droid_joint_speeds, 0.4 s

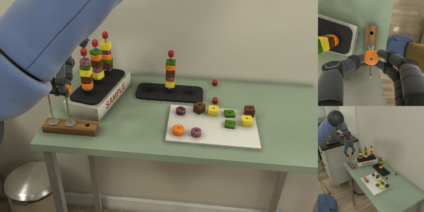R joints -30 136 38 136 -59 25 -5, 528 -282 160, -2 1 -100, -100 9 2, 27, tips 0 -26 176, 15 25 178, -15 22 178. Torso joints 605. Base. Camera -336 -565 674, 83 0 -56, 1 -100 1

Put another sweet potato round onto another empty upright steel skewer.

[-0.37, 0.02, -0.08, 0.04, 0.14, -0.43, 0.03, 0.93, 0.000, 0.006, -0.002, 0.000, -0.003, 0.000, 0.000, -0.005, -0.002, 0.000, 0.000, 0.000, 0.000]
